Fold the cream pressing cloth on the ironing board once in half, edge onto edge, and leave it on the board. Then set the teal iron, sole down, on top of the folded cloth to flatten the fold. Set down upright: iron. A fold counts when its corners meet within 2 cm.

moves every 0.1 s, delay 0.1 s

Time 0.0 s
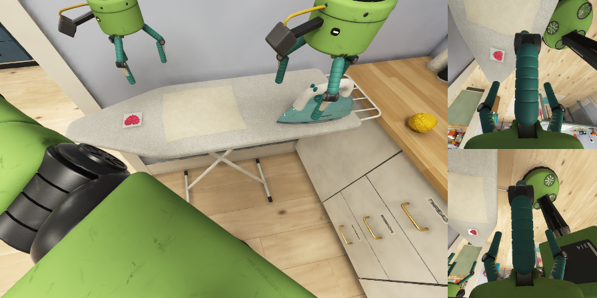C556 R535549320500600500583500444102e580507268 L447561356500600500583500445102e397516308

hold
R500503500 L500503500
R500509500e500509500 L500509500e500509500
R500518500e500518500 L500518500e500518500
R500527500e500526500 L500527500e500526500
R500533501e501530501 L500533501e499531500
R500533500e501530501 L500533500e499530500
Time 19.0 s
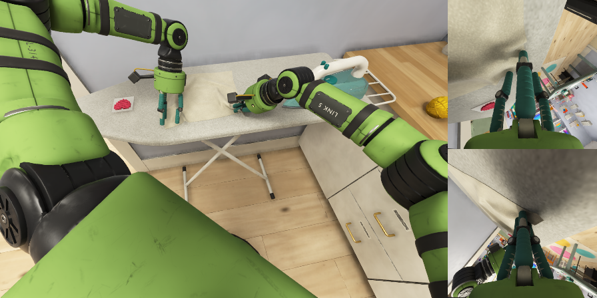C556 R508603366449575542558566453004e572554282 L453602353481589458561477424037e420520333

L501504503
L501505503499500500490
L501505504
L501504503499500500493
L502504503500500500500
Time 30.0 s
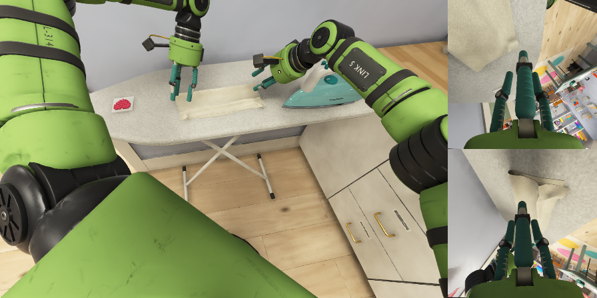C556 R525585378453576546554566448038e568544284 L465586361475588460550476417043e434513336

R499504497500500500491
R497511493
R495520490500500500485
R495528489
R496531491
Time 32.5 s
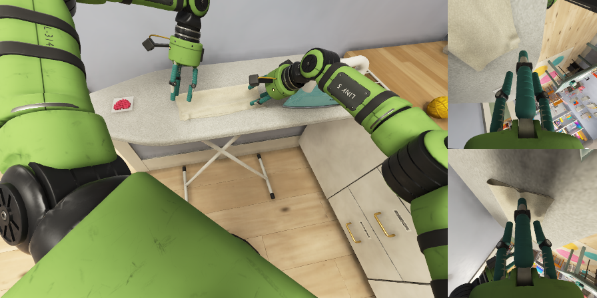C556 R524595375453576546555565448049e571549282 L465586361475588460550476417043e434513336

R508466485
R507474487
R505485491
hold
hold
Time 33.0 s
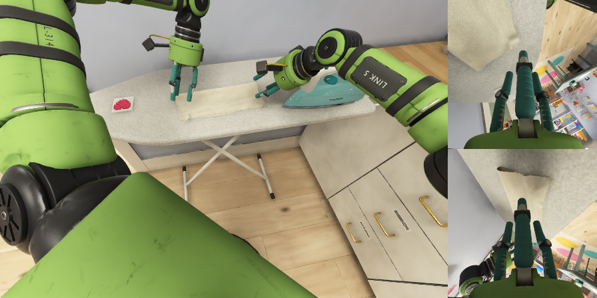C556 R526585371453576546555566448049e578543280 L465586362475588460550476417043e434513336

hold
hold
R505494494500502500504e510492494 L500497500501500500505
R510487487501503501513e521486488 L500493500502500499515
R521477478502506501500 L498488499504500498500
R531472473502507502512 L496484497505500497512
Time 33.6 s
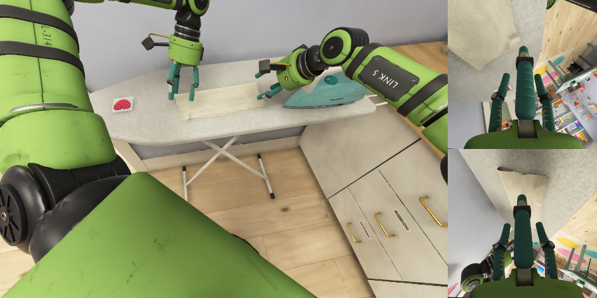C556 R529582368454575548552566447062e584539276 L465584361476589462550477416058e432512335

R543469474502509502500 L493482496506500496500
R553469478502510502511 L490481495506500496513
R560472485502510503500 L487482495507500496500
R565475492502510503512 L484483494506500496513e471497482
R567480498502510503500 L482483493506500496500
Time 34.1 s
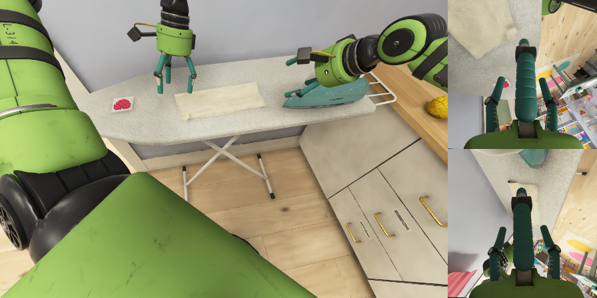C556 R550570360459572556542570442090e600533263 L460576360481594470549482414089e422510329

R569483504503510503512 L481483491506500496513
R568488510504510504500 L479483490507500496500
R567493516504511504500 L477483489507500496500
R560499522504511505500 L475482489507500496500e464518477
R551504526504512504500 L476482490507500495500e467516476
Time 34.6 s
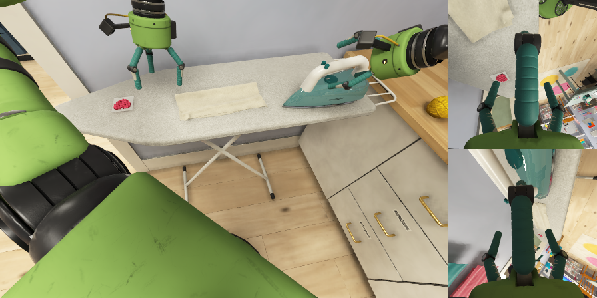C556 R578565364464566565530575440102e605536258 L451569356487597480548488413102e407515320

R534510527504511504500 L478483491507501496500e474510477
R518512524504509504500 L483485492506501497500e480505479
R507510517503506503500 L489490495504501498500e489499485
L494494497e495498492
R501501504501502500500 L498498499
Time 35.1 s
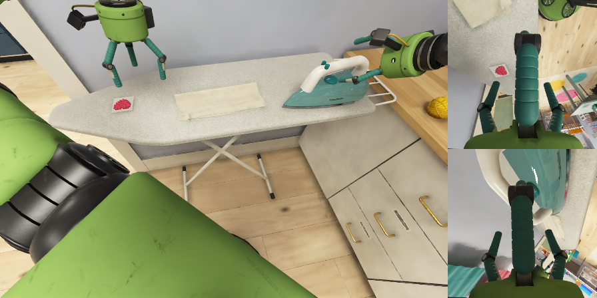C556 R587568373468562572519579441102e602540262 L445564353492599488547493412102e399517312

hold
hold
R500500500
R498502503
R496505510
